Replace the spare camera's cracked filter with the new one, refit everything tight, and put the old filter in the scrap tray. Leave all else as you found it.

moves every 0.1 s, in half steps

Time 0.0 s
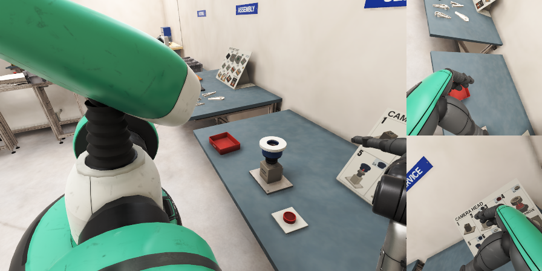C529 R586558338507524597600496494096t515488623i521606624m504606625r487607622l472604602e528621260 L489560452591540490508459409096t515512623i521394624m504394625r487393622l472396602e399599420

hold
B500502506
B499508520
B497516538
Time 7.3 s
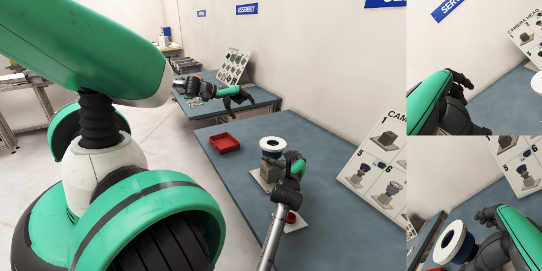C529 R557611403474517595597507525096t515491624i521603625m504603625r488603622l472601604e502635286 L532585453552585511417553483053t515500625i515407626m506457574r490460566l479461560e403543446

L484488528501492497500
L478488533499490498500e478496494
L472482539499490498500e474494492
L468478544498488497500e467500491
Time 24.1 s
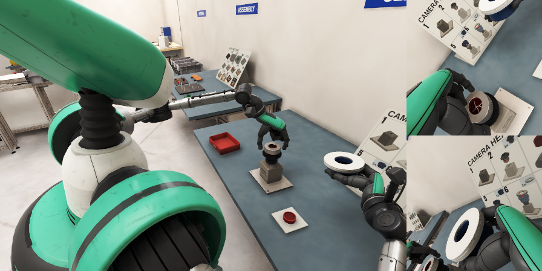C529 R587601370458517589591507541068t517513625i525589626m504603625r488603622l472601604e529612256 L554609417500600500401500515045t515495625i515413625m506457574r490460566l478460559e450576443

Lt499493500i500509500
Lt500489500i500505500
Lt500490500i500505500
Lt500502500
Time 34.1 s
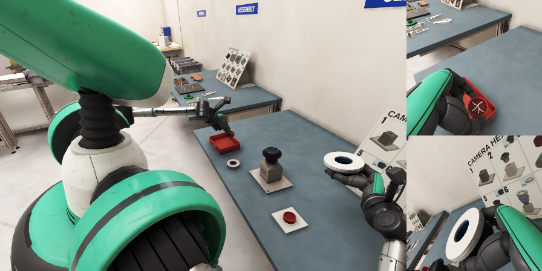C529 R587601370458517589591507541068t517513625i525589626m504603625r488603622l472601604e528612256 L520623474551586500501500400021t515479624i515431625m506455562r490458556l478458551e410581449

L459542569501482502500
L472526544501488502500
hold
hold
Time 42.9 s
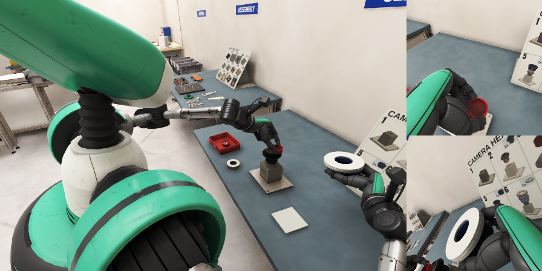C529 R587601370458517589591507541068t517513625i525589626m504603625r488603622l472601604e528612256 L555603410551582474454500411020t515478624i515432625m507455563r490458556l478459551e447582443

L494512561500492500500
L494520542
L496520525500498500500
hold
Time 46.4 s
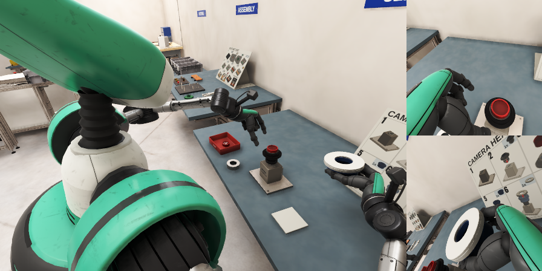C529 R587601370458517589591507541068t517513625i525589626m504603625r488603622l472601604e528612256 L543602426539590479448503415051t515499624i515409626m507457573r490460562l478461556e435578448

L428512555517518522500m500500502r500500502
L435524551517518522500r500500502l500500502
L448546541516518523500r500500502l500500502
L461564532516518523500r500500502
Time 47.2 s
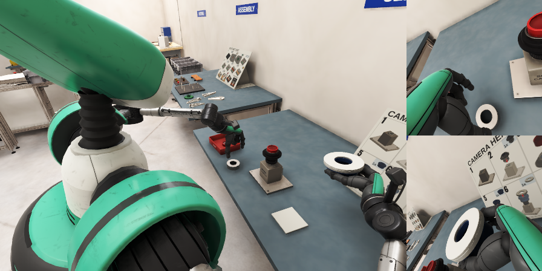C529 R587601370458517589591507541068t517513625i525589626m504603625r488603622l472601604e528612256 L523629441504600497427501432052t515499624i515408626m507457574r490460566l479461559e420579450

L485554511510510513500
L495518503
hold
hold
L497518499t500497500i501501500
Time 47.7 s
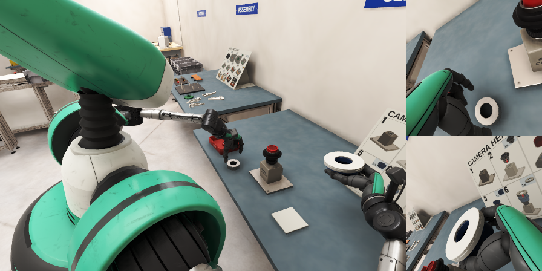C529 R587601370458517589591507541068t517513625i525589626m504603625r488603622l472601604e529612256 L521633442500600500425500434052t515499624i515408626m507457574r490460566l479461559e420580449

L495538499t500492500i501507500
L495548499t500488500i500511500
L499546498t500488500i500511500
L500532500t499500500i499500500
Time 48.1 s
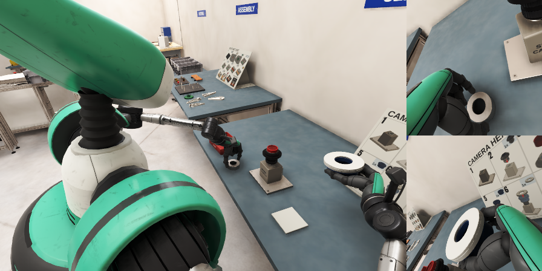C529 R587601370458517589591507541068t517513625i525589626m504603625r488603622l472601604e529612256 L521642442500600500425500434035t515487624i515419626m507457574r490460566l479461559e419583449

L500514500t500496500i500504500m500500499r500500499
L500502500t501488499i501513499m500500497r500500497l500499498
Lt501481497i502519497l501500497
Lm500500497r500500497l501499497
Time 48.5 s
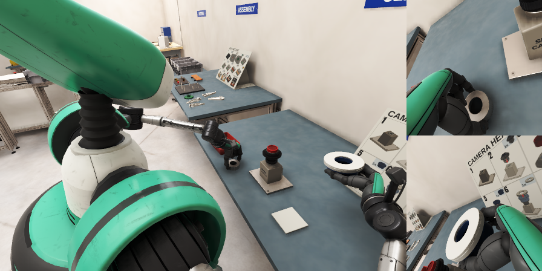C529 R587601370458517589591507541068t517513625i525589626m504603625r488603622l472601604e529612256 L521644442500600500425500434032t515486624i515421626m507457571r490460563l479461557e420584448

Lt501480496i502520496m500500497r500500497l501499498
Lt501480497m500500497r500500497l500500498
Lm500500497r500500497l500500498
L500494500m500500497r500500497l500500498
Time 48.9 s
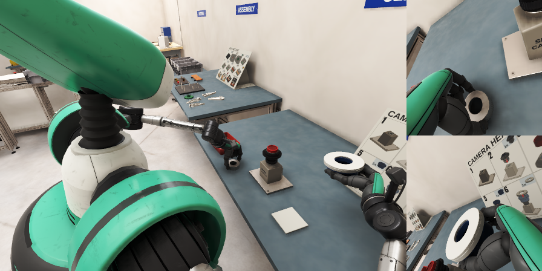C529 R587601370458517589591507541068t517513625i525589626m504603625r488603622l472601604e528612256 L521644442500600500425500434032t515486624i515421625m507457568r491460560l479460555e420584448

L500472500
L500446500500502500500m500500497r499499498l500499498e497476506
L504424495500506500500e501468506
L508412491501506502500e510468506
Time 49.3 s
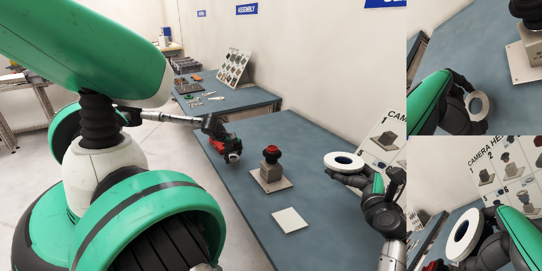C529 R587601370458517589591507541068t517513625i525589626m504603625r488603622l472601604e528612256 L521637442500600500424500435032t515486624i515422625m507457565r490459558l479459552e419580449

L521406484500508500500m500499499r500499499l500499499
L529408479500508500500
L539410471500508500500
L546416464500508500500m500499499r500498499
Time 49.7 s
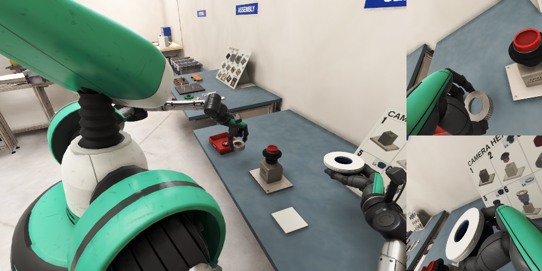C529 R587601370458517589591507541068t517513625i525589626m504603625r488603622l472601604e528612256 L527615438500600500420500440032t515486624i515422625m507456563r490458556l478458551e426575450

L555428459500508500500
L559440455500508500500e573476486
L565460449500508500500e576480480
L570476446500508500500e577486474
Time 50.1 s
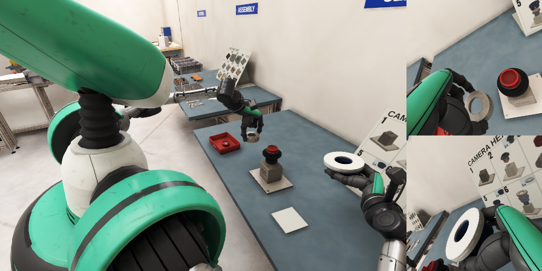C529 R587601370458517589591507541068t517513625i525589626m504603625r488603622l472601604e528612256 L540602428500600500417500444033t515486624i515422625m507455562r490457556l478458551e441571447

L568494450500508500500
L559504457
L543512466
L530516476501502497500
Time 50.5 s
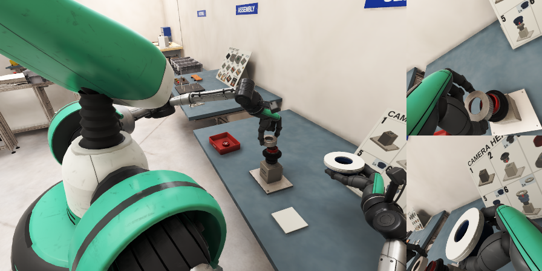C529 R587601370458517589591507541068t517513625i525589626m504603625r488603622l472601604e528612256 L552603419499600500415500447033t515486624i515422625m507455562r490457556l478458551e454570441

L515512489
L505504497
L500500500
hold
hold
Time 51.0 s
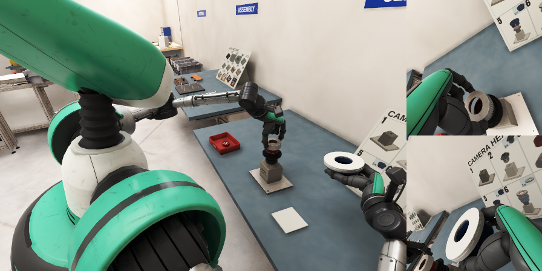C529 R587601370458517589591507541068t517513625i525589626m504603625r488603622l472601604e528612256 L555605417500600501414500448033t515486624i515422625m507455562r490457556l478458551e456571440

L497504499
L497508499
L497512499
L500514500
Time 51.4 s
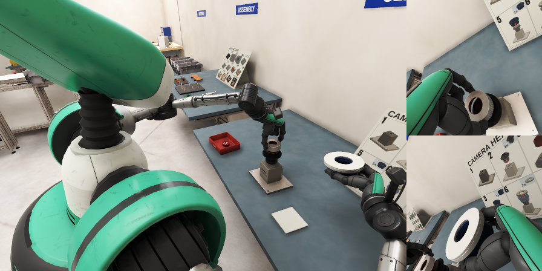C529 R587601370458517589591507541068t517513625i525589626m504603625r488603622l472601604e528612256 L554606417500600501414501448033t515486624i515422625m507455562r490457556l478458551e456572440

L500516500
L499514498500506500500t502479497i501518497
L499508498500534500500
L497504499498566501500e469502518
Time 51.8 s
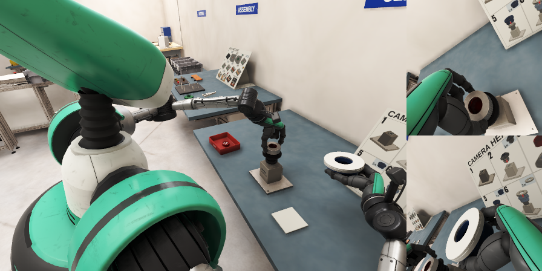C529 R587601370458517589591507541068t517513625i525589626m504603625r488603622l472601604e528612256 L554609417500600501410500457032t515485624i514421625m507455562r490457556l478458551e454574441

L497500499497584499500
L497498499499586498500
L499498498499586498500t502482497i503520497
L499498498498588497500
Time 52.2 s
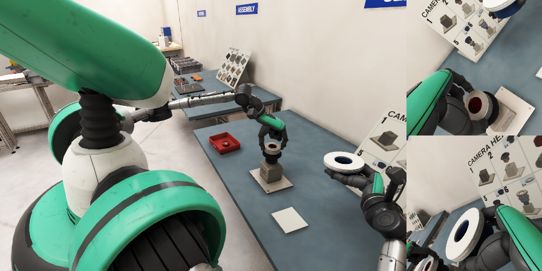C529 R587601370458517589591507541068t517513625i525589626m504603625r488603622l472601604e529612256 L554610418499600501401499516032t516484624i514420625m507455562r490457556l478458551e450575443

L499496498498588497500
L499496498498580497500
L499496498499552498500
hold
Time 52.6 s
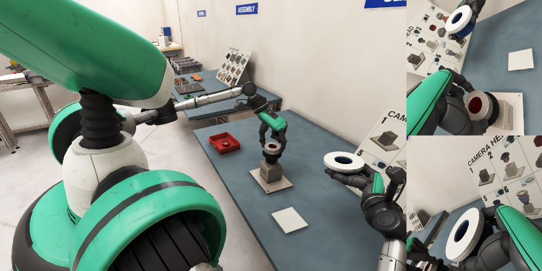C529 R587601370458517589591507541068t517513625i525589626m504603625r488603622l472601604e529612256 L554610418500600500422500562032t516484624i515420625m507455562r490457556l478458551e455577439

L498496497
L498496497499500498500t500481497
hold
hold
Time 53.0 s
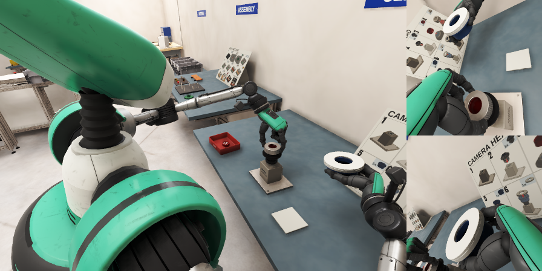C529 R587601370458517589591507541068t517513625i525589626m504603625r488603622l472601604e529612256 L554610418500600500424500565032t514485624i515420625m507455562r490457556l478458551e456577439

L514496501500492500500t502486498i502515498
L531496505500486500500t501495500i501505500
L549496504500482500500t499499500i499498500e530484480
L559500503502480499500t497496500i499494500
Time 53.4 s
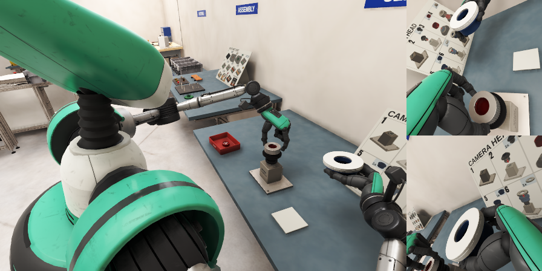C529 R586600370458517589591507541068t517513625i525589626m504603625r488603622l472601604e529612256 L559609419500600500419500559038t514493625i516424625m507455562r490457556l478458551e459576437

L558500488502480499500t501495500i499493500
L548500475500480500500t504495500i500496500
L533498465500480500500t506500500i500494500m500501502r500501501l500501501
L517498461502480499500t508504500i500495500m500501506r500501502l500500503
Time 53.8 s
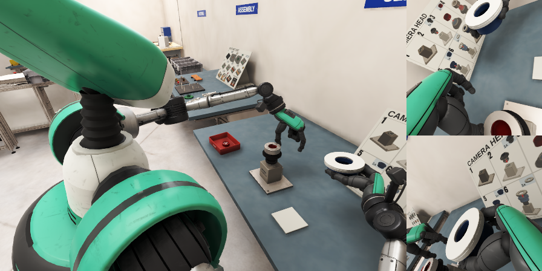C529 R587601370458517589591507541068t517513625i525589626m504603625r488603622l472601604e529612256 L569609416500600500413500549038t509489624i515417625m507455562r490457556l478458551e467574432

L498500460502480499500t509507501r500502506l501502505
L482500464500480500500t510509501m500500506r500501504l500501503
L464502477500480500500t509511500m500500506r500501506l501502504
L456502491502480499500t504511499r500501505
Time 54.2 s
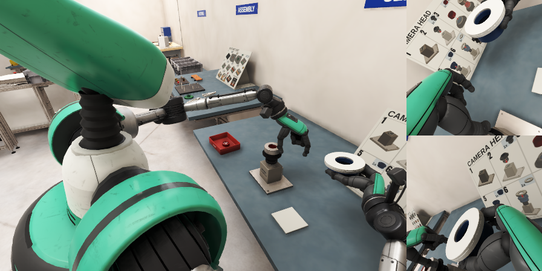C529 R587601369458517589591507541068t517513625i525589626m504603625r488603622l472601604e528612256 L568609407500600500407501536040t520490625i515413625m507456571r490459562l478460556e464574434

L453502511501480502500t500510499m500500503r500501503l501501503e456494532
L457502525501480502500t497507499r500500502
L466500538500480500500t495504500
L478502547500482500500t495501500
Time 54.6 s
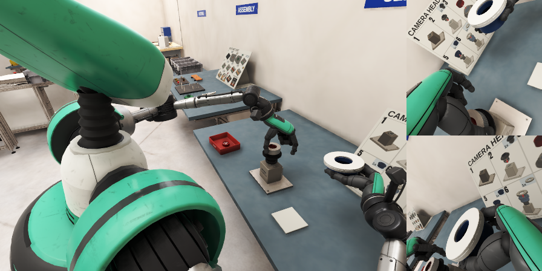C529 R587601370458517589591507541068t517513625i525589626m504603625r488603622l472601604e528612256 L559610412501600500402501522050t520500624i515413625m507456574r490460566l479461559e455574440

L497500550501482502500t496499500
L513500550501482502500t496496500
L527498542500482500500t496495500
L538498531500482500500t497493500
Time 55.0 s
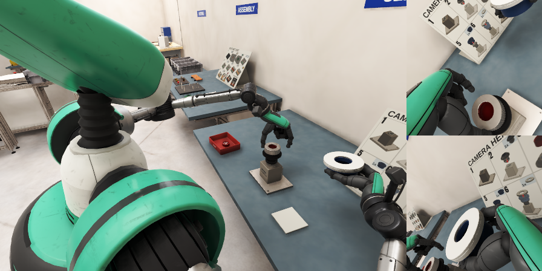C529 R587601370458517589591507541068t517513625i525589626m504603625r488603622l472601604e528612256 L560610422500600500400500509051t514501624i515413625m507456574r490460566l479461559e454573441

L546498513500482500500t499492501
L547498494500482500500t502492501
L540500477500482500500t505492501
L530500464502480499500t508494501
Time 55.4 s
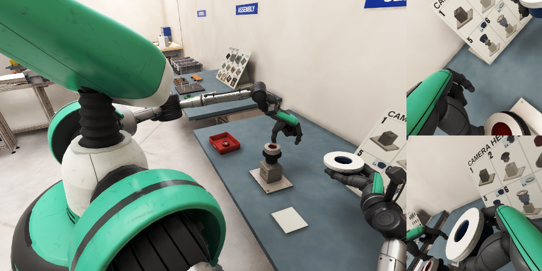C529 R587601370458517589591507541068t517513625i525589626m504603625r488603622l472601604e528612256 L569610423500600500400500496041t508491624i515413625m507456574r490460566l479461559e462572436

L512500456502480499500t509499501
L493500456502480499500t509504500e502492499
L474502462500482500500t507508500e490492510
L462502473500482500500t504510500
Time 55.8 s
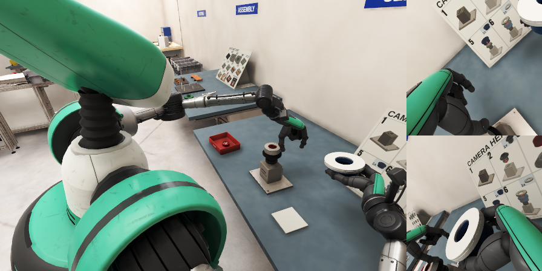C529 R587601369458517589591507541068t517513625i525589626m504603625r488603622l472601604e528612256 L570609415500600500401500483036t519486624i515413625m507456574r490460566l479461559e464570435

L454502492500482500500t500511500
L451500507501482502500t497509500
L456500523501482502500t495507499
L464500537500482500500t493503499
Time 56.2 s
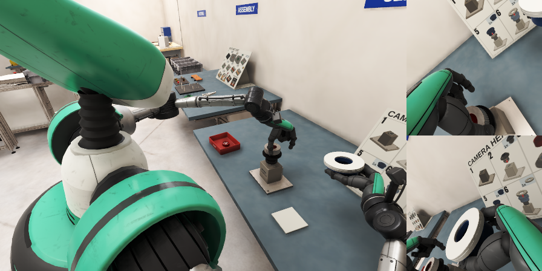C529 R587601370458517589591507541068t517513625i525589626m504603625r488603622l472601604e528612256 L560610415500600501405500470048t521497624i515413625m507456574r490460566l479461559e457571439

L479500549500482500500t493500500
L493500552501482502500
L512500549501482502500t495495500
L527500542500482500500t498493500
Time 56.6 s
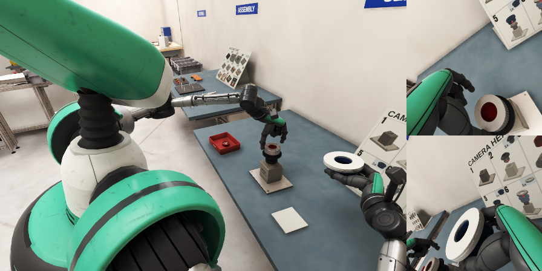C529 R587600370458517589591507541068t517513625i525589626m504603625r488603622l472601604e528612256 L558610426500600501410500457052t513501624i515413625m507456574r490460566l479461559e454571441

L538500527500482500500t500491500
L544500509500482500500t503492501
L542500490500482500500t506493501e548488468
L536500475500482500500t508497501
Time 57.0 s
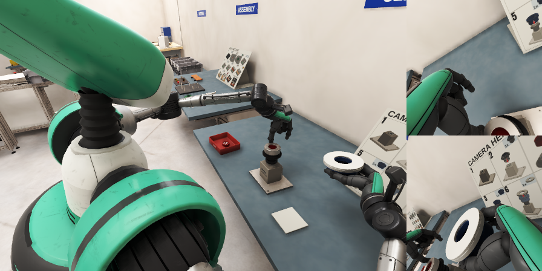C529 R587601370458517589591507541068t517513625i525589626m504603625r488603622l472601604e529612256 L566610430500600500416500445040t508489624i515413625m507456574r490460566l479461559e462570436

L523500459502482499500t509501501
L507500452502482499500t509506501
L488502454500482500500t506510500
L469502462500480500500t502512500
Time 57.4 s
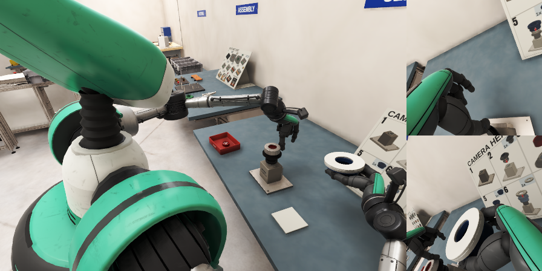C529 R587601370458517589591507541068t517513625i525589626m504603625r488603622l472601604e529612256 L568610422500600500424500435037t520487625i515413625m507456574r490460566l479461559e467569432

L457502476501482502500t498511499
L450500489501482502500t496509499
L444500495500482500500t493507499
L447498496500484500500e475496521
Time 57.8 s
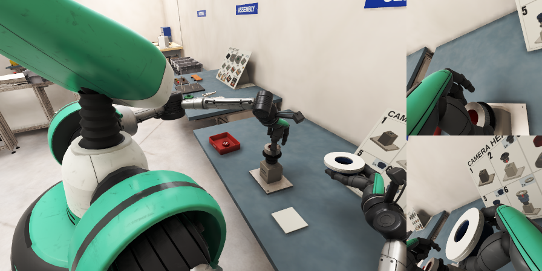C529 R587601370458517589591507541068t517513625i525589626m504603625r488603622l472601604e528612256 L560610418500600500433500426048t520497624i515413625m507456574r490460566l479461559e463570435

L468498496501490502500t496498501
L489498497t499496501
hold
Lt500497500
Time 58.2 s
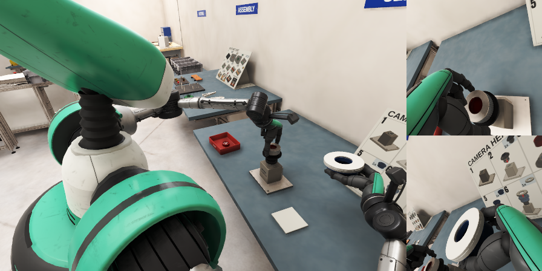C529 R587601370458517589591507541068t517513625i525589626m504603625r488603622l472601604e529612256 L554610418500600501438500422046t515495624i515413625m507456574r490460566l479461559e462569436

Li500502500
Lt500493500i500508500
L499500498t500489500i500511500
Lt500489500i500505500
